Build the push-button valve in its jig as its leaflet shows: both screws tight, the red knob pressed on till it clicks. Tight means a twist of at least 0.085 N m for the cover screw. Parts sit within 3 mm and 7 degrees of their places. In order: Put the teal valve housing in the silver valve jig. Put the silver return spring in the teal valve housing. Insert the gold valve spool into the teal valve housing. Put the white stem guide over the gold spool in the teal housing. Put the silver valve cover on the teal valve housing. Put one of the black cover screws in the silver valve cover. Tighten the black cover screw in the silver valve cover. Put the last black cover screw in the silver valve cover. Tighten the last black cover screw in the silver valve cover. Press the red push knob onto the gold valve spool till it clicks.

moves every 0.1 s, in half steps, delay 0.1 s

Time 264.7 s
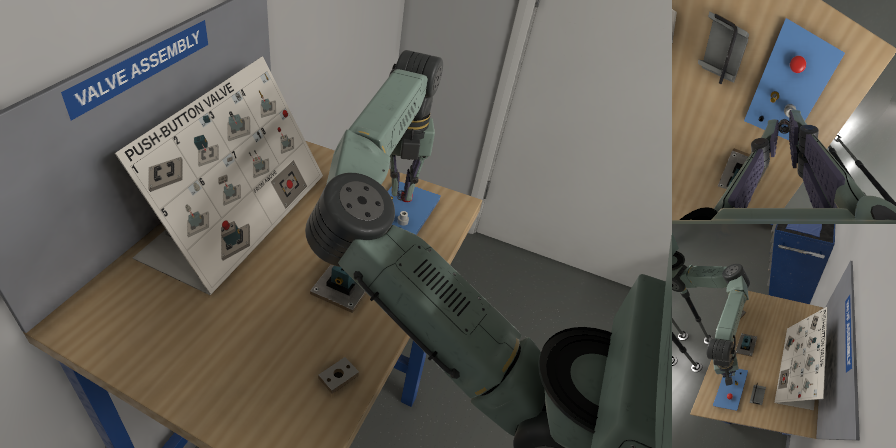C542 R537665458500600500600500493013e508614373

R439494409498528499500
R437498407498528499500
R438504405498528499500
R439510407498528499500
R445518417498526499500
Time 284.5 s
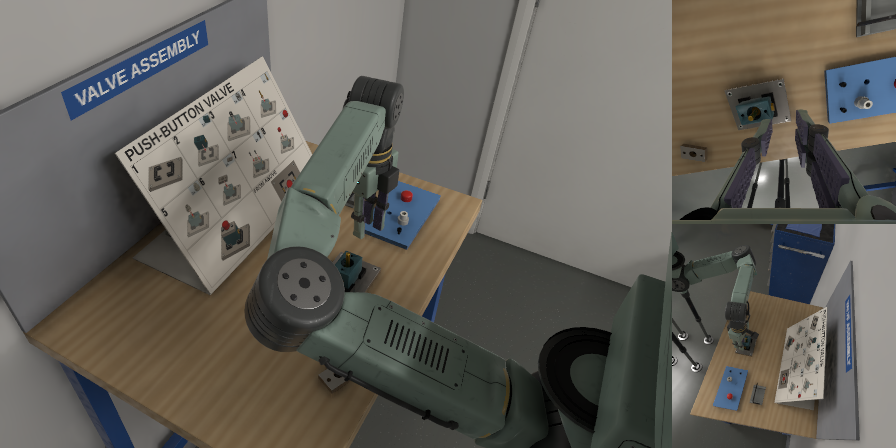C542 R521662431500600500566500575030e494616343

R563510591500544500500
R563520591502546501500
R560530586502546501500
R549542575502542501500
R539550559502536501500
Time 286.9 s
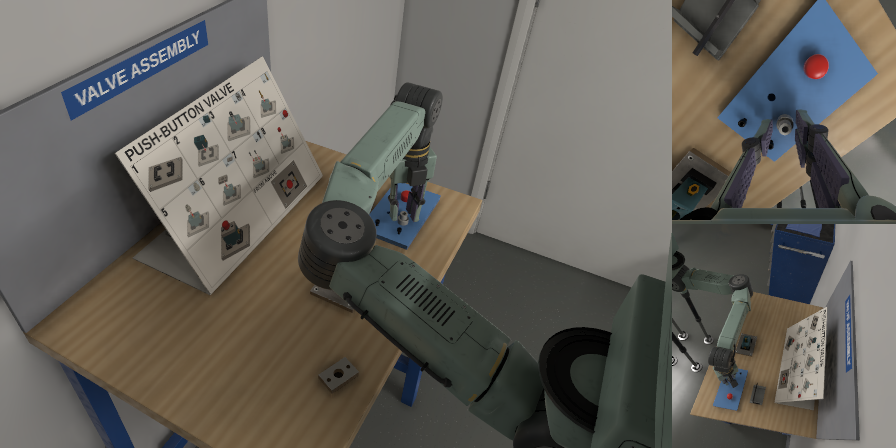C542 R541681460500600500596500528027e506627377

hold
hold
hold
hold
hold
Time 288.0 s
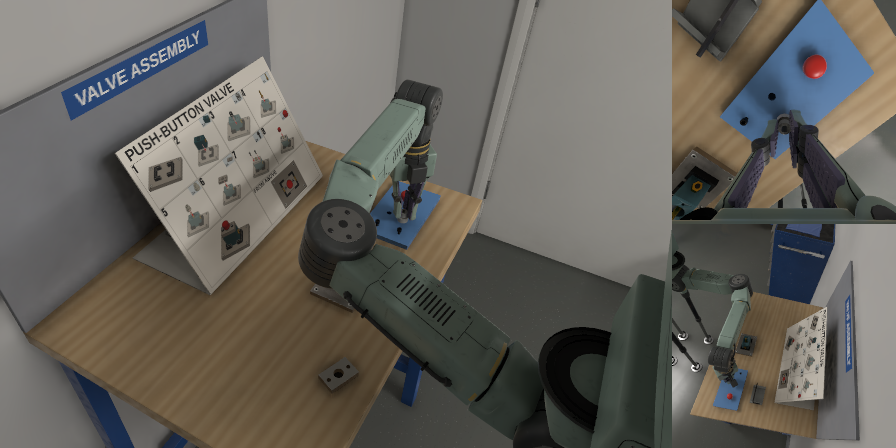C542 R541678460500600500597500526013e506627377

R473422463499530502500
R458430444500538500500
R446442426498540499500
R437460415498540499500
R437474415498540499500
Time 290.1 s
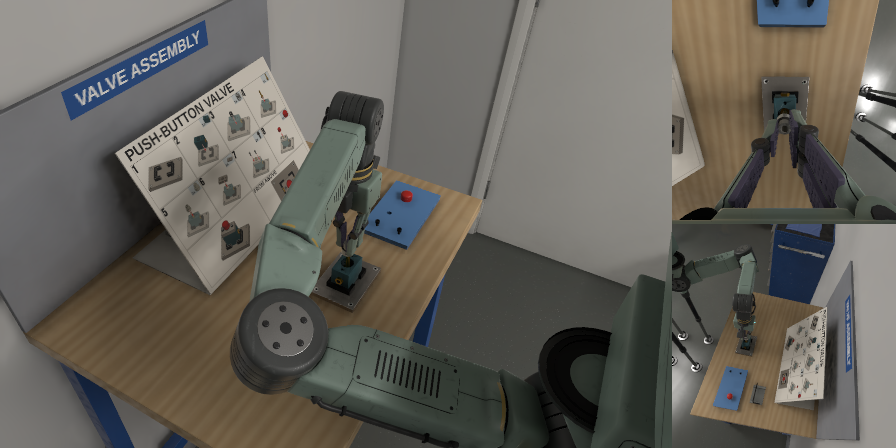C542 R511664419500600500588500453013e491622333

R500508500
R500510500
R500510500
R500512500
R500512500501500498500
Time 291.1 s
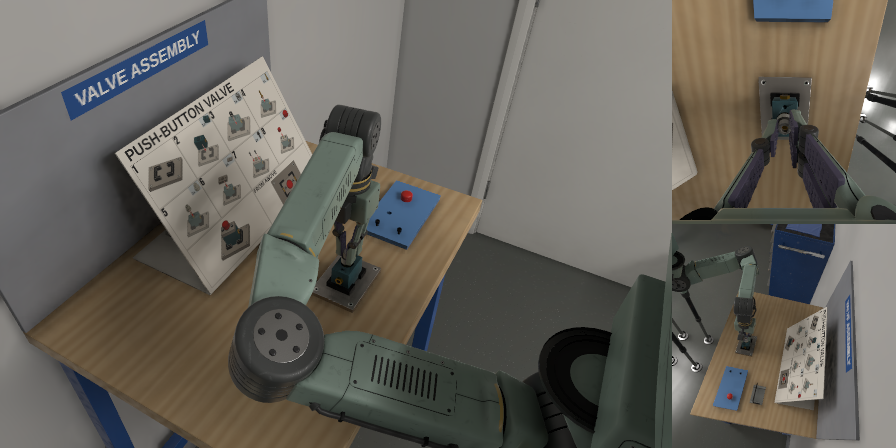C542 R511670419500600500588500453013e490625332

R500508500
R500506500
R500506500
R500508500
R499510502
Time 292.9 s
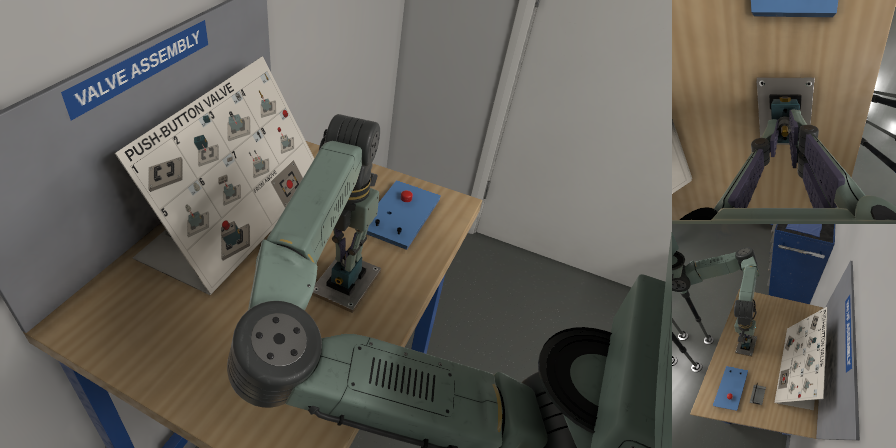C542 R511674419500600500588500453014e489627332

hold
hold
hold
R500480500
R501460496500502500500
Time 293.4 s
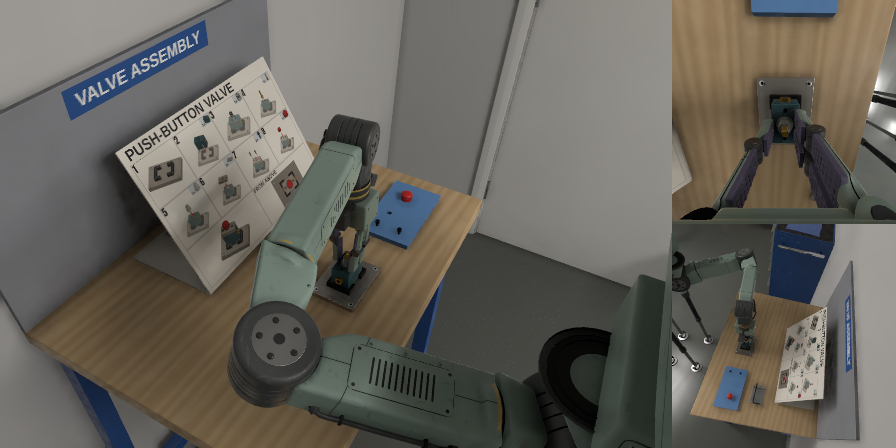C542 R511673419500600500588500453025e489627332

R499448475500506500500
R496452449500512500531
R493466423500516500500
R494484407498518499500e509478405
R494500398498520499500e514484394
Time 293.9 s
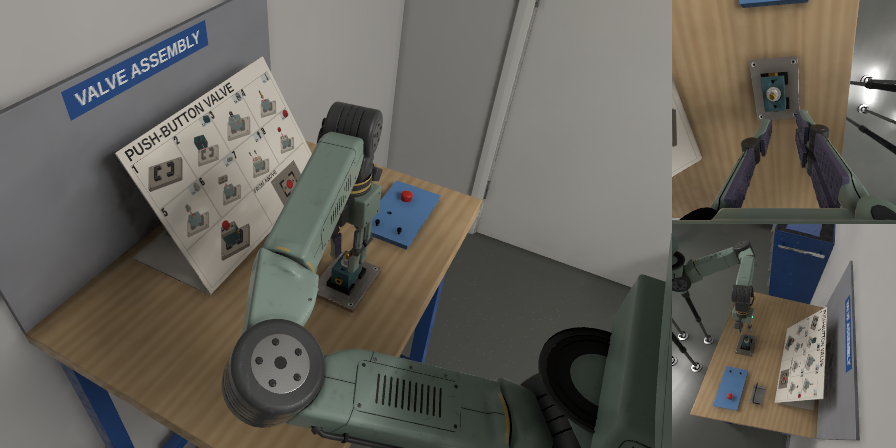C542 R511663407500600501584500445034e490623324

R495508396498520499500
R494516398500520500500e521510393
R493524402498520499500e529502392
R494536405498520499500e530520398
R495548411498520499500
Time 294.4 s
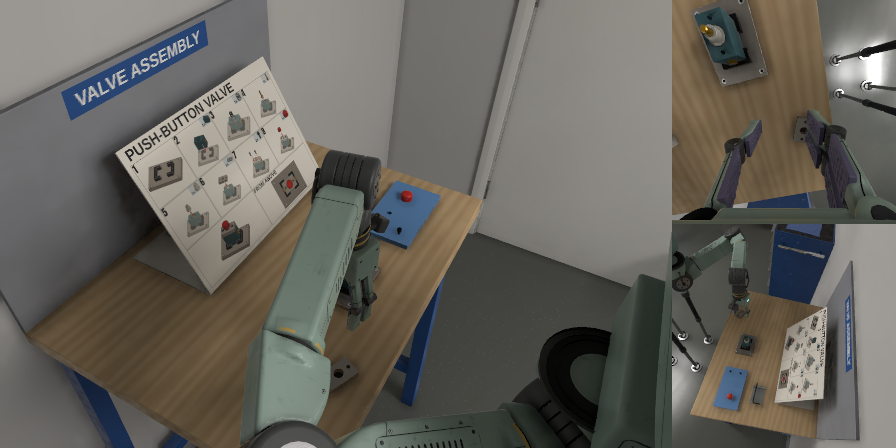C542 R509668378500600501571501430056e497624290

R496556434498516499500
R499562454498514499500
R500552477498510499500
R498540491498506499500
R499520498
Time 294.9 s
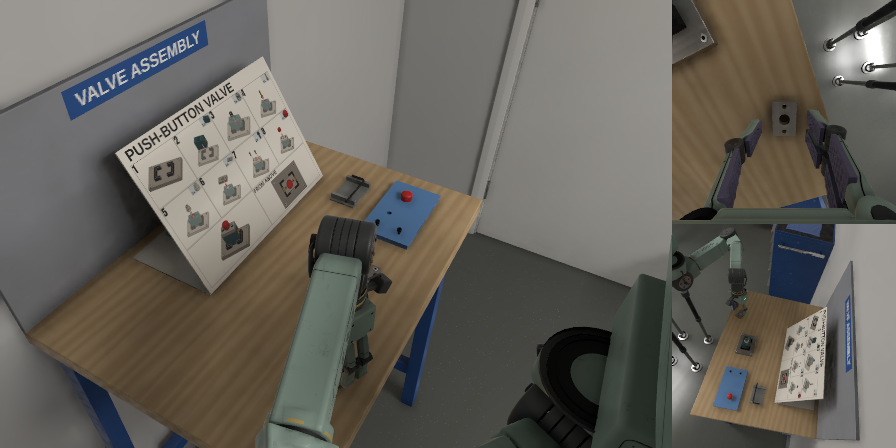C542 R509680368500600500563500422056e500633279

hold
hold
hold
R499512502
R499522502
R500526500
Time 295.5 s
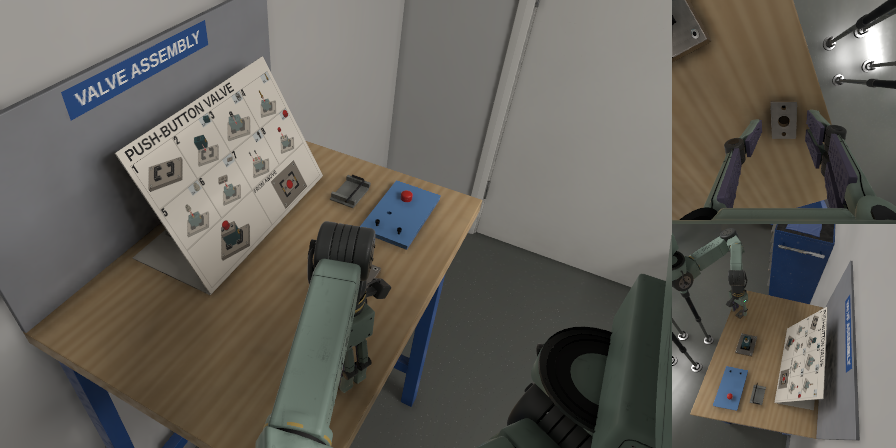C542 R509683367500600500563500422056e500635279

R500522500
R500514500
hold
R500500500
R500500500502500501460
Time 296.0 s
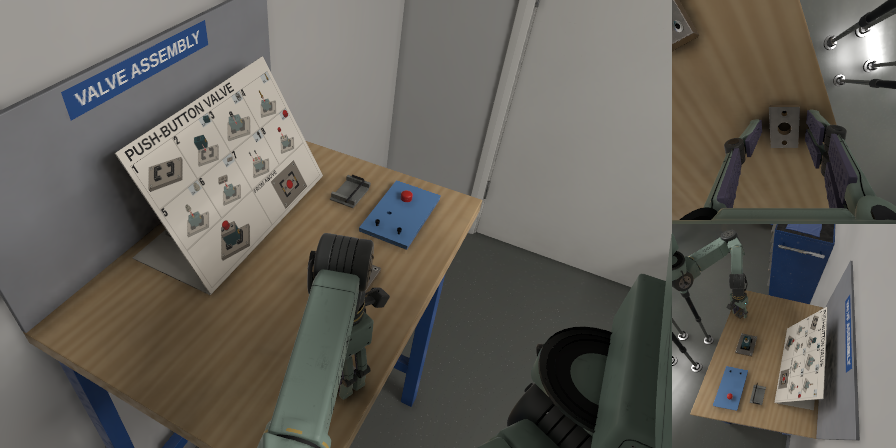C542 R509687368500600500563500422057e500637278

R500500500502500501460
R500500500500500500460
R500500500500500500460
R500500500500500500460
hold
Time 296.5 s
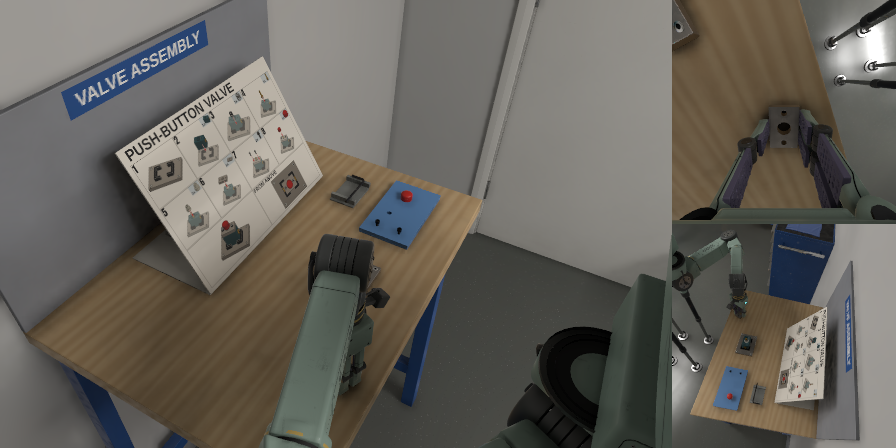C542 R509687368500600500563500422036e500637278

hold
hold
hold
hold
R500478500
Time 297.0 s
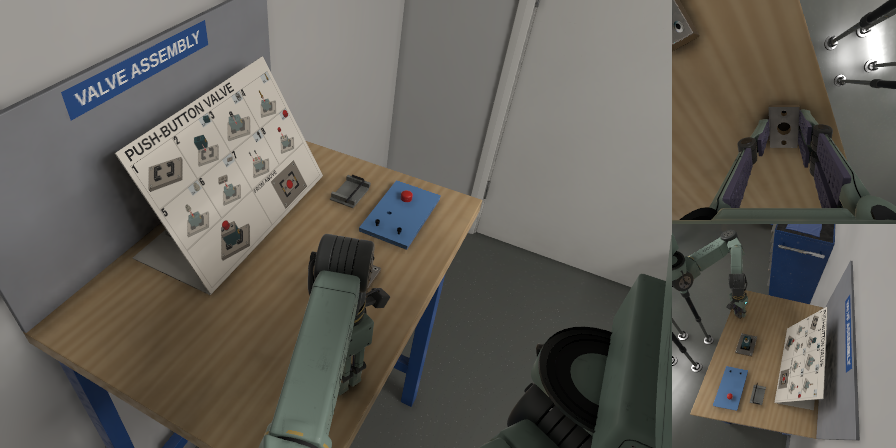C542 R509687368500600500563500422036e500637278

R499456502500498500500
R501432511500494500500
R502420523500488500500e500434527
R503422549500484500500e494424550
R506434573500482500500e484430577
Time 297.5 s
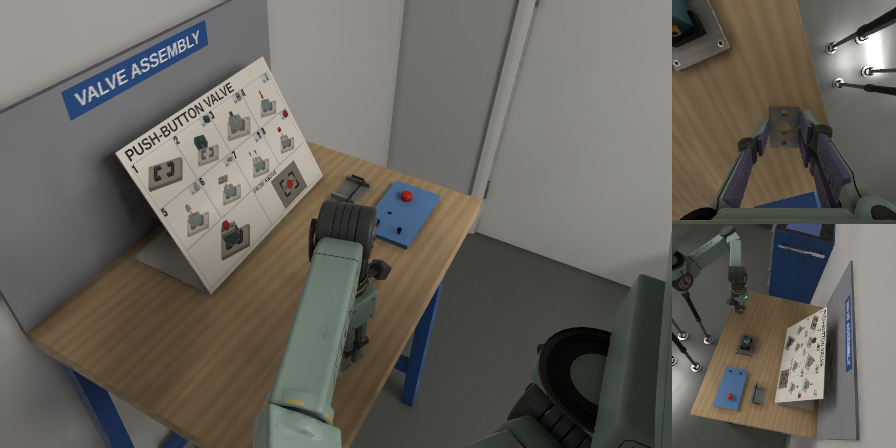C542 R509673371500600500567500426036e500629281

R507448592500480500500
R506464600500480500500
R505476604500480500500
R507486606502480501500
R507496604502480501500
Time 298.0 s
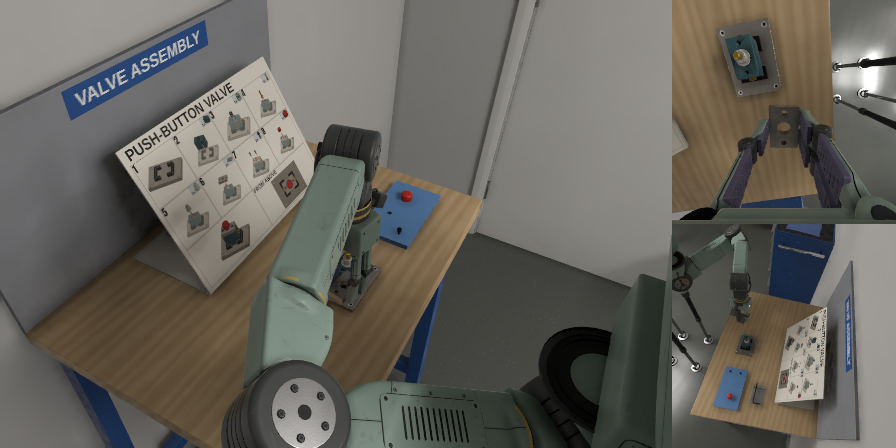C542 R510662396500600499579499439036e495614305

R507504604502480501500e491502602
R505516591502482501500
R504530572502484501500
R501536540
R500534515
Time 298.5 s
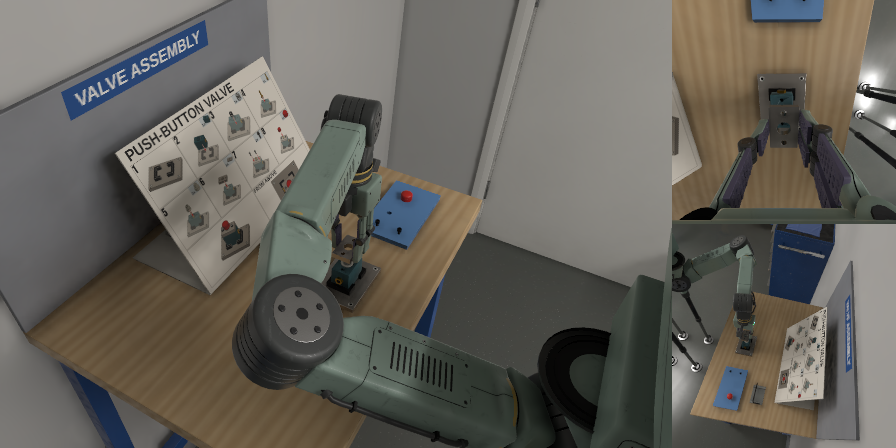C542 R512666419501600499588499453036e494613330

R498522499
hold
hold
R500500500
R500500500500498500500
R500502500
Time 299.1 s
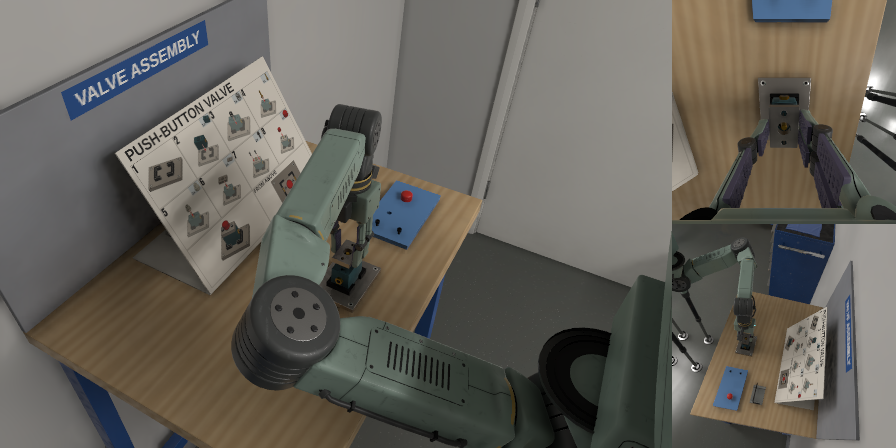C542 R512670419500600500588500453036e493615331

R500504500
R500506500
R500506500
R501506498
R501506498
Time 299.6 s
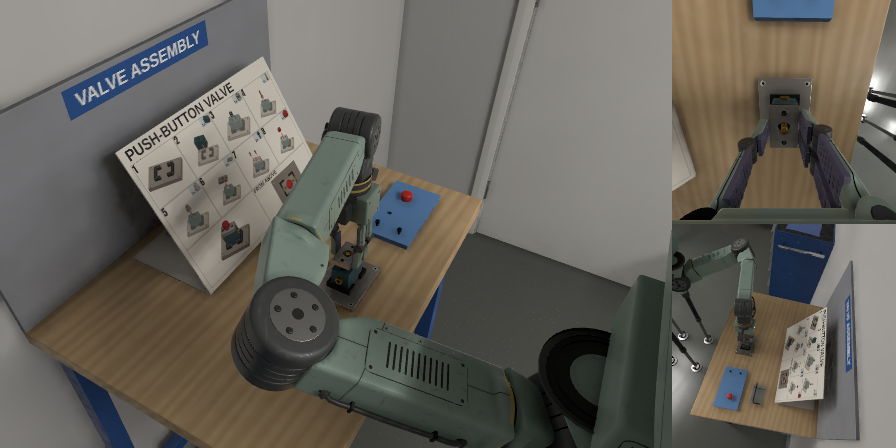C542 R512671419500600500588500453036e493615331

R500500500
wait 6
R500502500
R500504500
hold
hold
hold
R498500499
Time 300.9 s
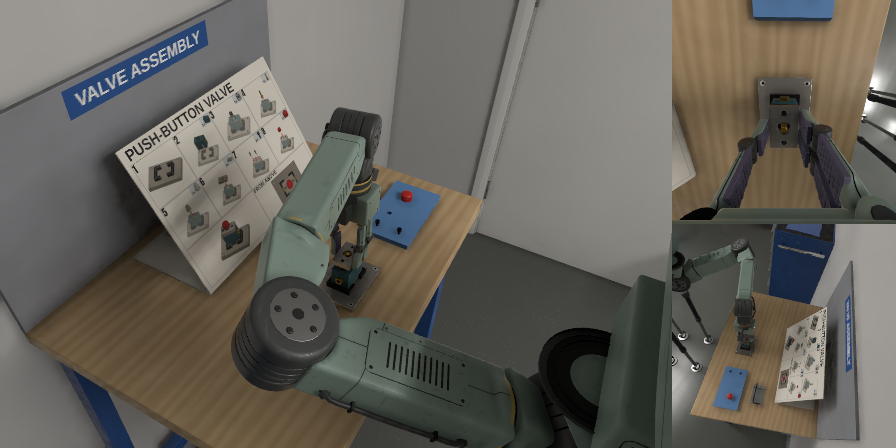C542 R512671419500600500588500453036e493615331

R498494499
hold
hold
hold
hold
R502500499
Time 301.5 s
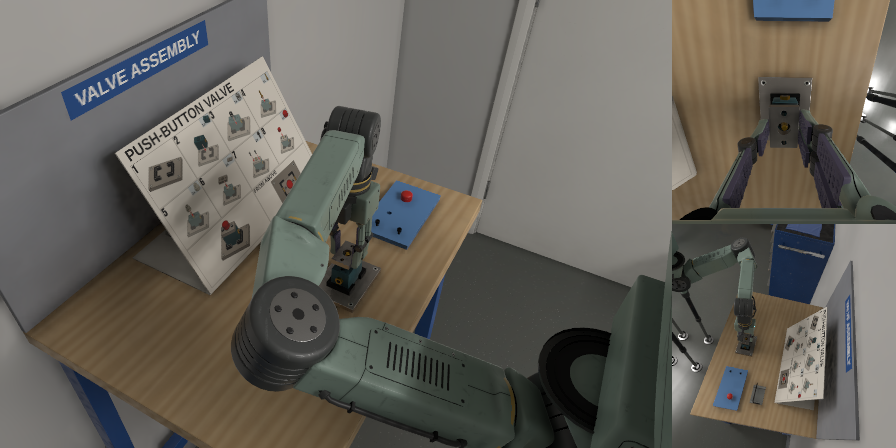C542 R511670419500600500588500453036e493615331

R502502499
R500504500
R500506500
R500508500
R500510500
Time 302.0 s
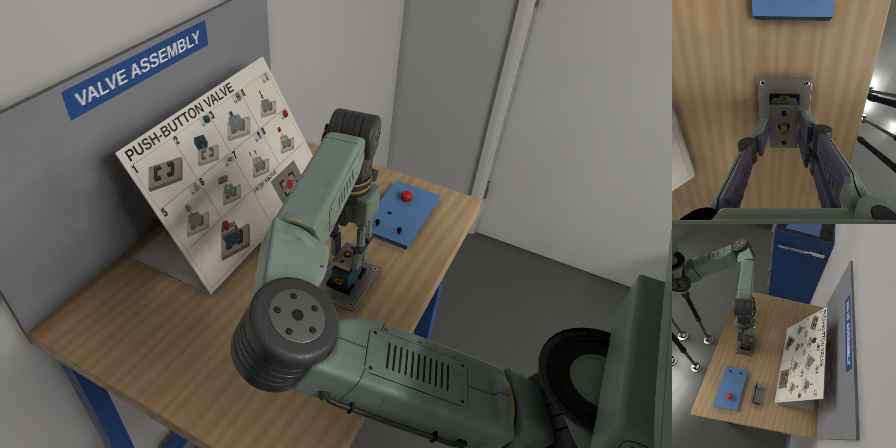C542 R512671419500600500588500453036e493615331

R500510500
R500508500
R500506500
R500506500
R500506500
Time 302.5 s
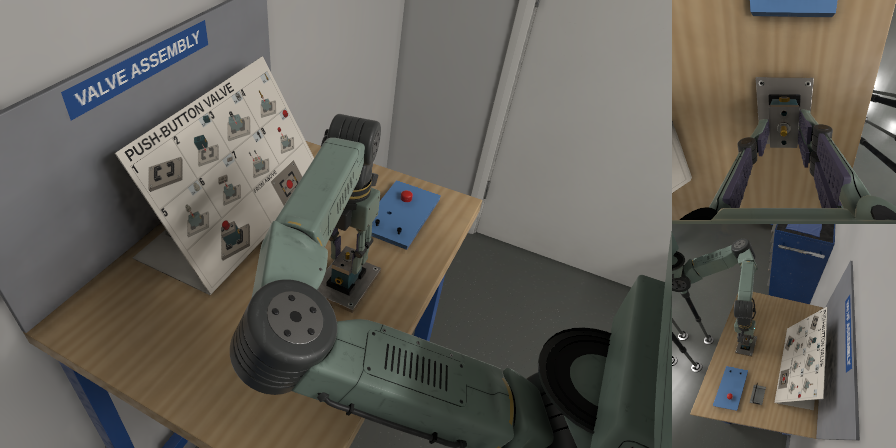C542 R512674419500600500588500453036e492616331

R500506500
R500500500
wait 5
R500500500500500500514
R500500500500500500512
hold
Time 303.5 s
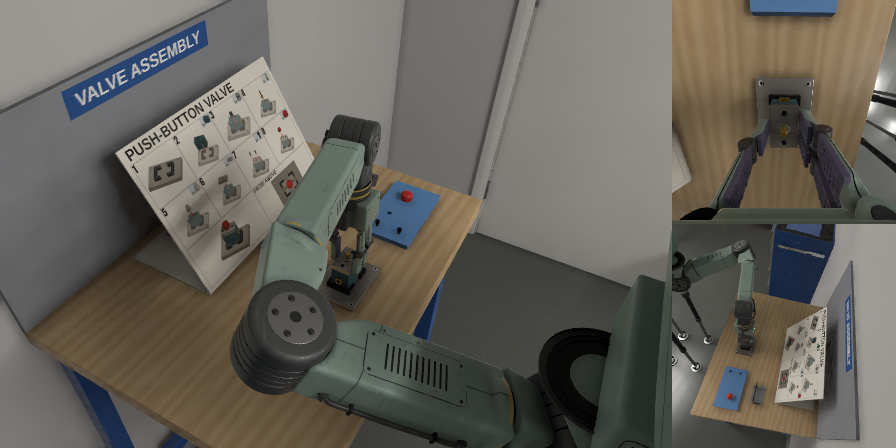C542 R512674419500600500588500453038e492617331

hold
hold
hold
R500480500
R501460502
R510450524500492500500e509484526
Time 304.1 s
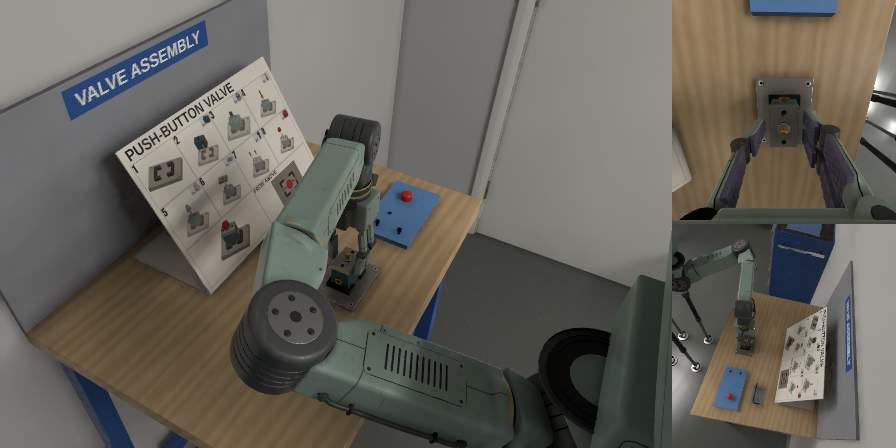C542 R512673419500600500588500453048e492616331

R522454548500484500472e507502556
R531470573500476500500e511504582
R536490590500472500500e520498595
R539506595499472502500e528494596
R541516595499470502500
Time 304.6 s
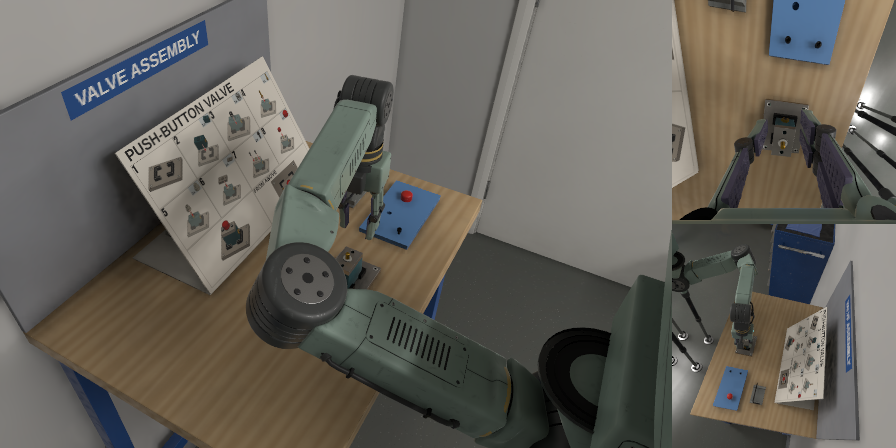C542 R518663435500600500595500470034e497614351

R540528593502470501500
R535538587502472501500
R527550570502474501500
R520556547502478501500
R511552526502484501500
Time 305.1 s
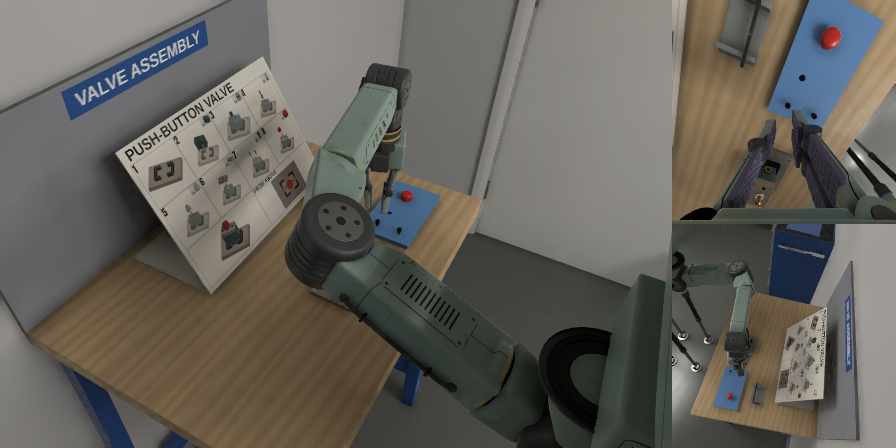C542 R527672456500600499600500494020e505618370

R503542511502490501500
R499522502
hold
hold
hold
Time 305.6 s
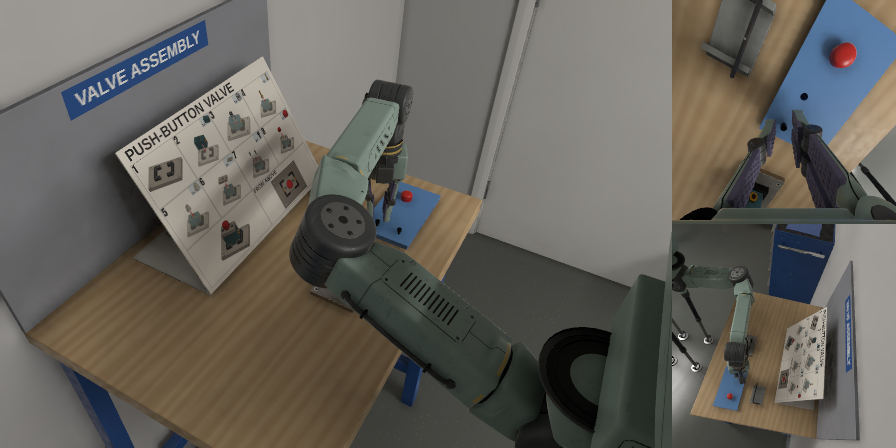C542 R528679459500600500600500500020e504621371

R500508500
R501514498
R499518498
R498516499
R500510500
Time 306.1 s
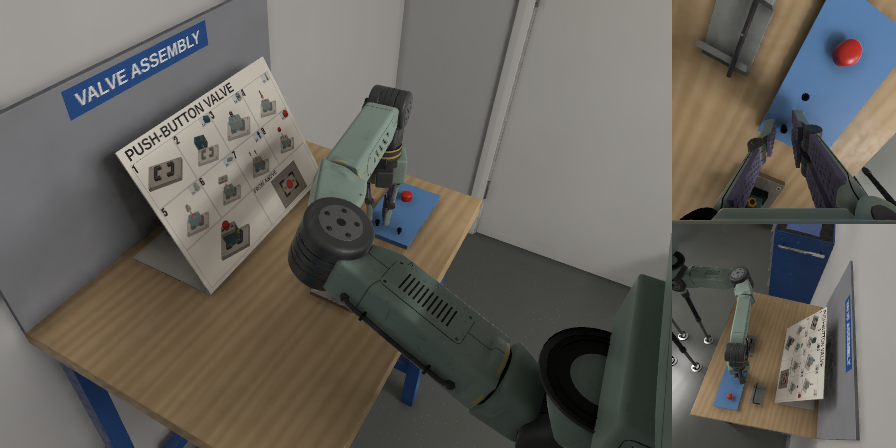C542 R528682458500600500600500500020e504622371

hold
hold
R500500500500500500480
hold
hold
hold
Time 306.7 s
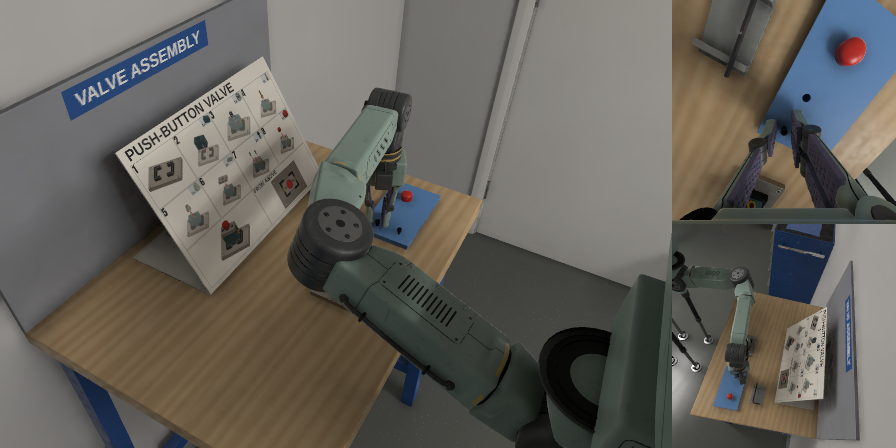C542 R528683458500600500600500500015e504622371

hold
hold
hold
hold
hold
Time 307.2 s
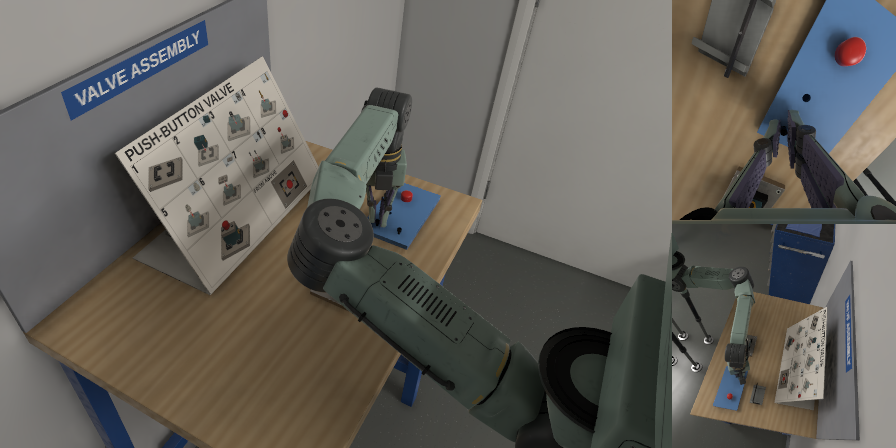C542 R528683458500600500600500500009e504622371

hold
R500476500
R499448498500496500500
R494422484500484500500
R485416464500470500500
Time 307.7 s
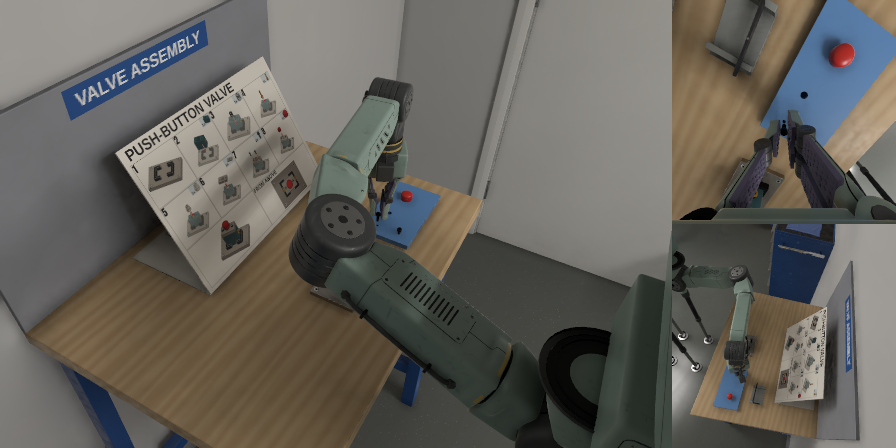C542 R528676458500600500600500502009e504620371

R472422438500462500500e477476441
R462440416500460500500e467488422
R455464404498460499500e465486405
R453478397498460499500e470480395
R459500405498462499500
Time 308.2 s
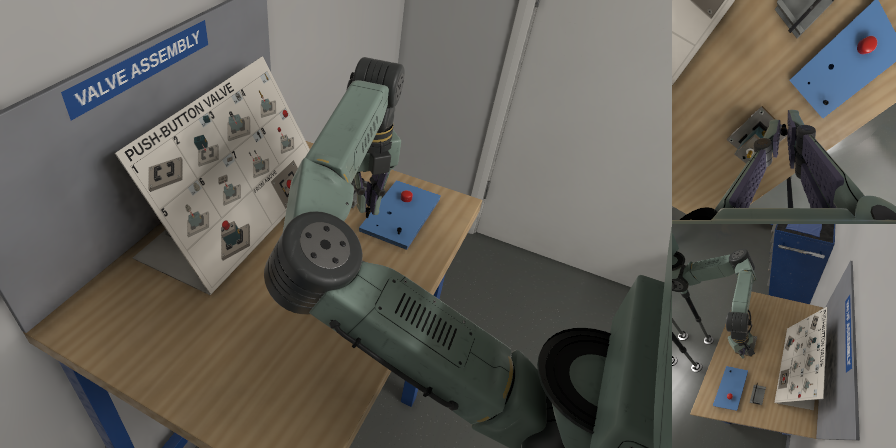C542 R519660439499600501593500536009e499613354

R464520417498468499500e475514420
R478534448499480498500e474540453
R493538481499492498500e482540489
R500526500e493520504
Re499506504
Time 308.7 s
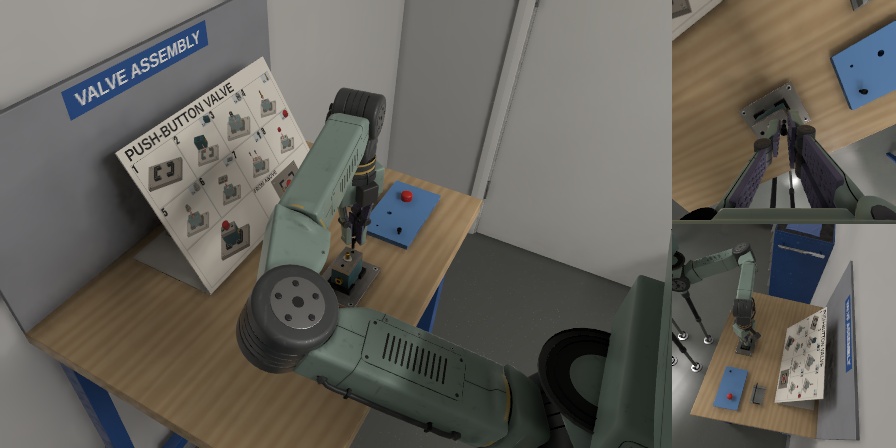C542 R513666424500600500585500553009e493617337

hold
hold
hold
R500502500
R500504500
R498508499
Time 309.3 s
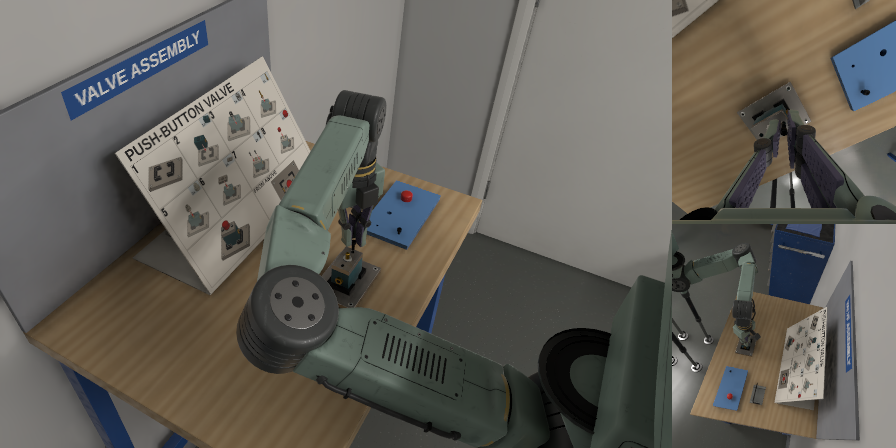C542 R513667425500600500585500553009e493617337

R500508500
R500508500
R500506500
R500508500
R500510500
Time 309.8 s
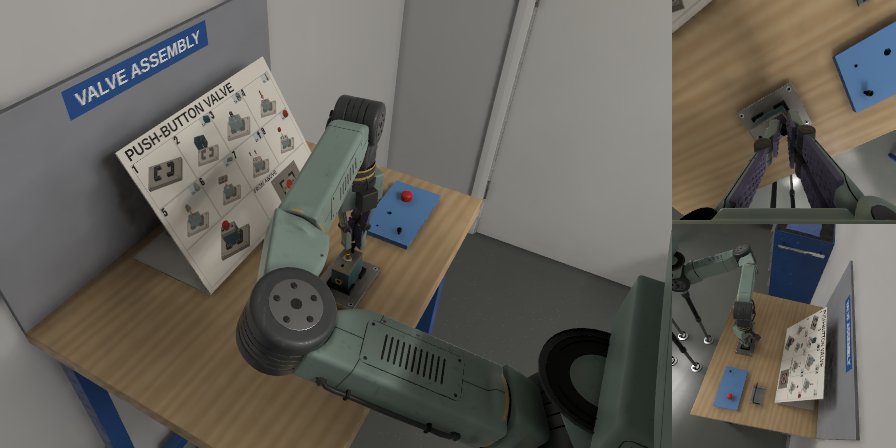C542 R513669425500600500585500553009e492618337

R500510500
R500508500
R500508500
R500508500
R500508500
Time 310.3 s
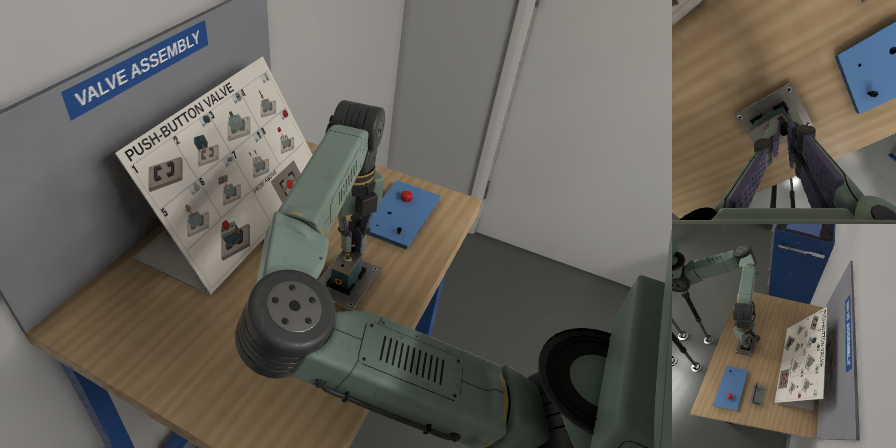C542 R513671425500600500585500553009e492619337

R500500500
hold
hold
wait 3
R501500502500544500500
R505500504500588500500
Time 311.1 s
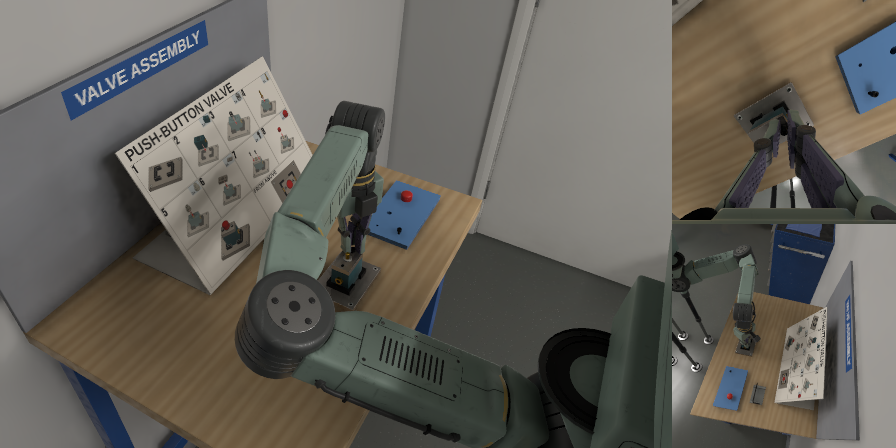C542 R513671424500600500585500553009e492619337

R506500502500606500500
R506500500500608500500
R506500500500610500500
R504500499500594500514
R500502500500518500504
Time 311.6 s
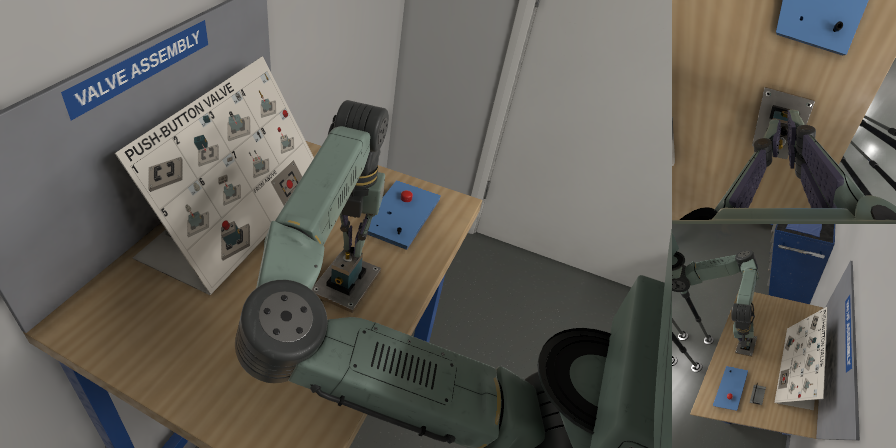C542 R515671425500600500591500459009e490627339

R497502503500434500500
R493502502500388500500
R494500500500378500500e507474492
R492500498500378500500
R494500498500392500487
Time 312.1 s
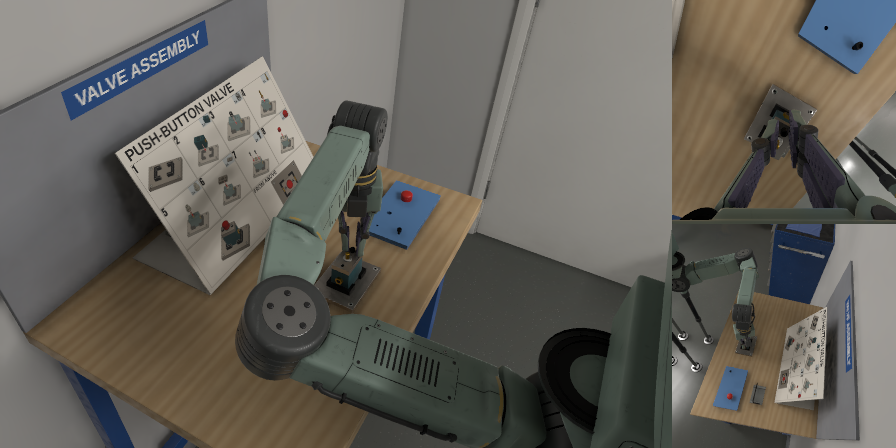C542 R514671425500600500599500513013e491623338

R499500498500476500500
R504500501500566500500
R506500502500610500500
R506500502500622500500
R506500500500620500500
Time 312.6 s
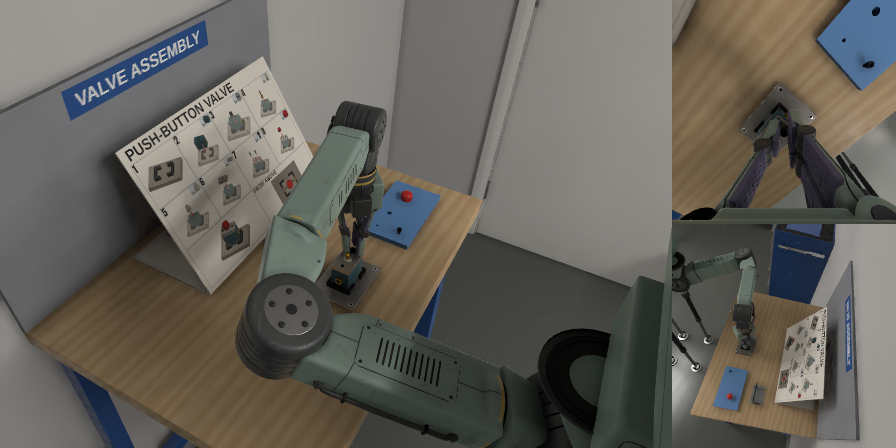C542 R514671425500600500599500513009e491623338

R505500497500604500514
R500500500500524500504e501492496
R496500501500436500500
R494500500500388500500
R494500500501378498500
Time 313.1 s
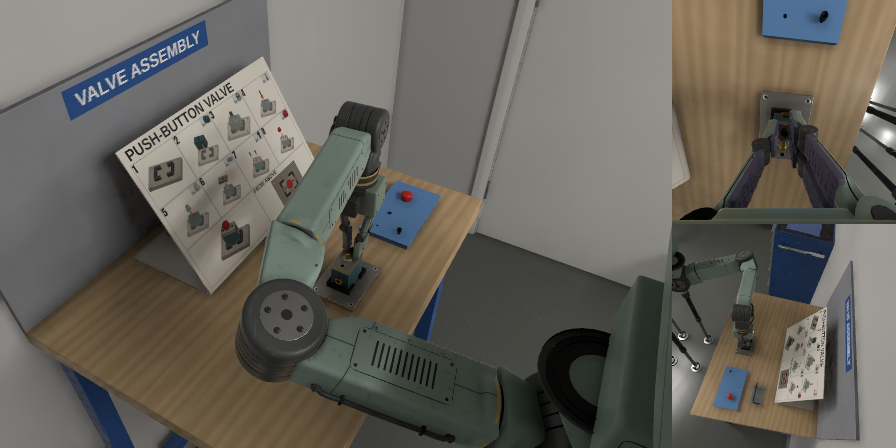C542 R514671425499600500596501471013e491624339

R494500500500380500500
R494500498500396500487
R500498500500474500500
R504498501500564500500
R506500502500610500500
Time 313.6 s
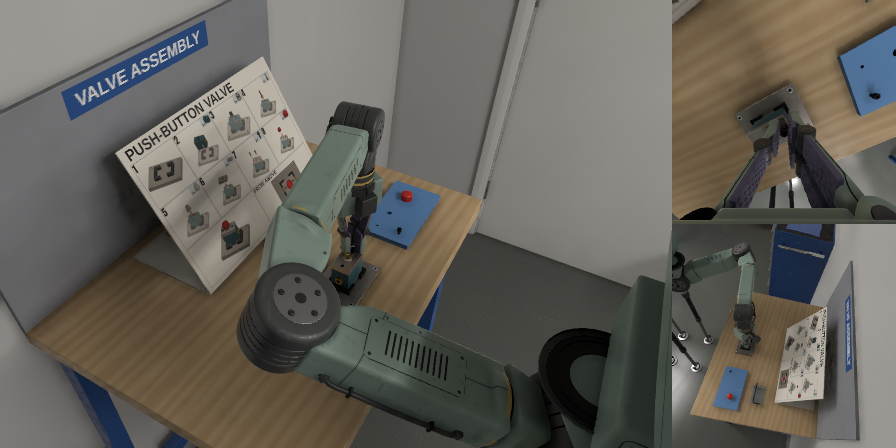C542 R513671425500600500587500550010e493617337

R506498500500620500500
R507498498500622500500
R505498497500606500514
R500498500500524500504
R498500501501436498500
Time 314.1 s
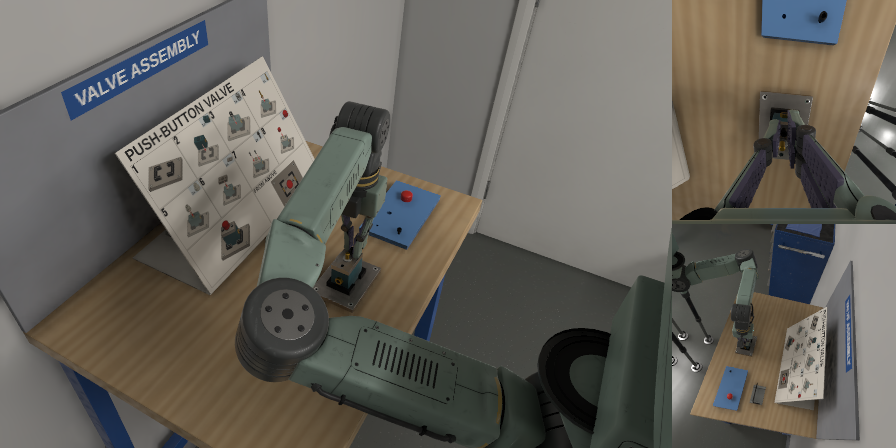C542 R515671425499600500589501454011e491625339

R495502503501390498500e506476493
R494500500498380499500
R492500498500376500500
R495500496500394500487
R498500499500478500500
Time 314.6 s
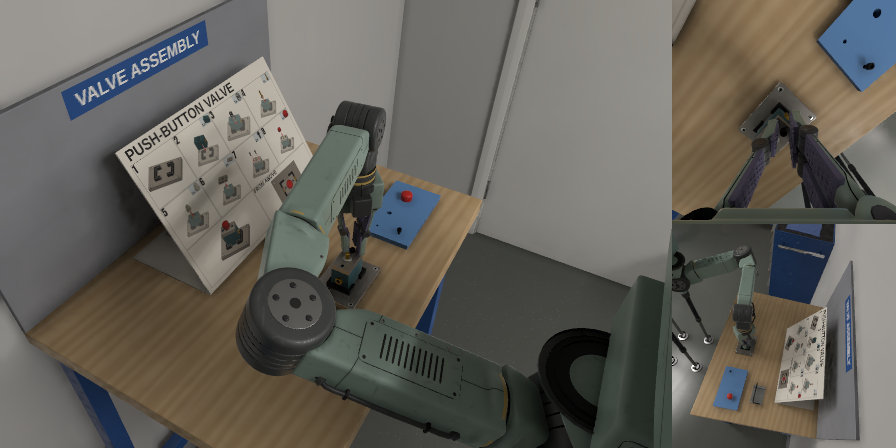C542 R513671425500600500593500536013e492618337

R503500503500564500500
R505500504500612500500
R506500502500620500500
R506500500500622500500
R506500500500612500500
